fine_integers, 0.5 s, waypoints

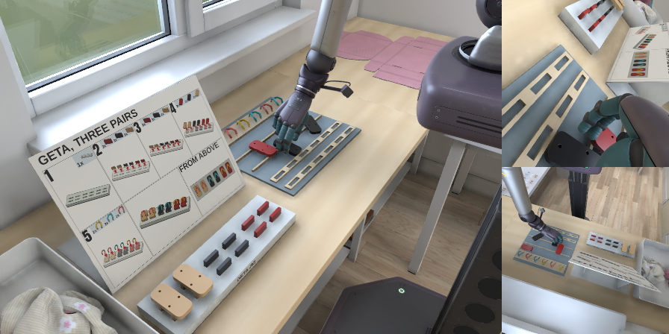R 473 -45 37, 16 1 -99, 3 100 1, 52, tips 15 13 124, 23 80 125, 6 80 125, -10 40 66, -22 39 60. Base. Camera 58 839 703, 41 -67 -61, -85 -52 0
47272,-4472,3659,416,29851,129,5189,1498,1326,12432,2349,7997,12526,640,8033,12498,-979,4034,6616,-2161,3939,5993,0,0,0

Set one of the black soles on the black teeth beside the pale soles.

47500,-4569,2400,443,29831,129,5158,1520,1358,12447,2348,8026,12608,639,8060,12485,-979,4035,6625,-2102,3944,5918,-1,5,0
